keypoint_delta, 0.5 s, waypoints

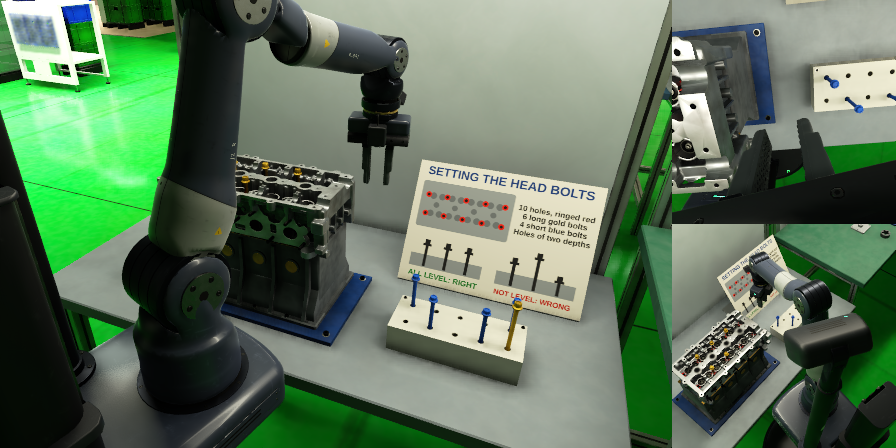R 83 382 884, 0 100 0, 98 0 -20, 27. Base. Camera 718, 1 48 88, 100 -1 0

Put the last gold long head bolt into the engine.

R652561396501500500501499500 B500500500
